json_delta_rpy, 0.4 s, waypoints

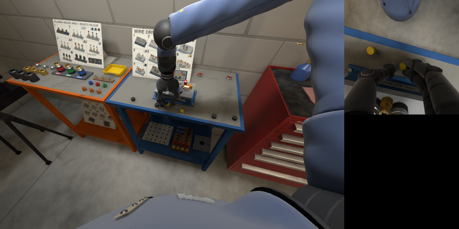R 629 -23 23, 0 0 -100, 13 99 0, 6, tips 0 -16 176, 15 13 178, -15 13 178. Base. Camera 133 -9 535, 63 -4 -77, -7 -100 0

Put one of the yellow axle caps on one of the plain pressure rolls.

{"arm": {"position": {"x": -1.5, "y": 0.5, "z": 36.4}, "rotation": {"roll": 0.2, "pitch": -0.2, "yaw": 0.1}, "grip": 0.00, "thumb": {"thumb_x": 0.0, "thumb_y": 10.0, "thumb_z": -3.4}, "index": {"index_x": 0.0, "index_y": -9.1, "index_z": -3.0}, "middle": {"middle_x": 0.0, "middle_y": -8.0, "middle_z": -3.0}}, "base": {"forward": -0.3, "left": 0.3, "turn_left": 0.0}}
